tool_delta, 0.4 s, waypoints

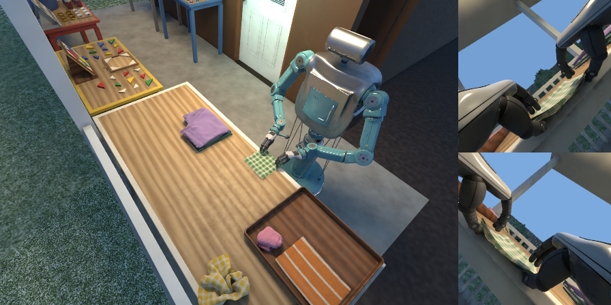R 266 1156 979, -43 70 -57, -42 -72 -55, 26, tips 16 27 124, 21 67 125, 4 68 125. L 348 1158 876, -67 70 -27, 64 72 27, 24, tips 15 -27 124, 21 -65 125, 4 -68 125. Base. Camera 1970, 3 77 64, 100 -4 0

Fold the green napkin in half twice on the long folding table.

R500499499500500500497t499499501i500496500m500495500 L500502498500501501494t500497500i500502500m500505500
